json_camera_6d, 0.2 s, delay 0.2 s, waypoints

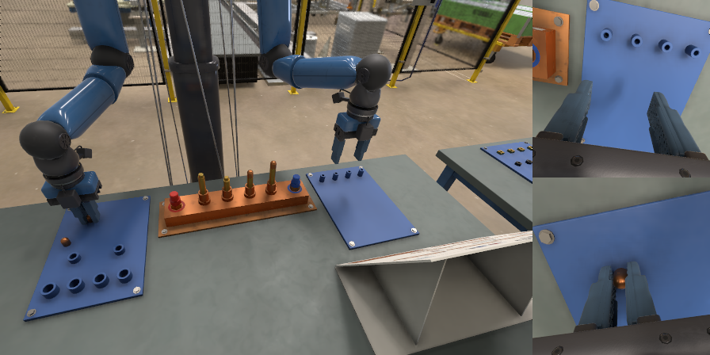R -438 97 657, -5 76 65, 96 -13 23, 15. L 220 -58 721, -5 76 65, 96 -13 23, 60. Base. Camera 539, 5 -76 -65
{"right": {"position": [-0.438, 0.097, 0.657], "rotation": [-0.260, -0.639, 0.723, 0.964, -0.131, 0.231], "gripper": 0.015}, "left": {"position": [0.220, -0.058, 0.721], "rotation": [-0.263, -0.635, 0.726, 0.963, -0.134, 0.232], "gripper": 0.060}, "base": [0.000, 0.000, 0.000]}

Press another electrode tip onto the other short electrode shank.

{"right": {"position": [-0.400, 0.067, 0.651], "rotation": [-0.263, -0.637, 0.725, 0.963, -0.134, 0.232], "gripper": 0.006}, "left": {"position": [0.220, -0.058, 0.722], "rotation": [-0.264, -0.640, 0.722, 0.963, -0.136, 0.231], "gripper": 0.060}, "base": [0.000, 0.000, 0.000]}
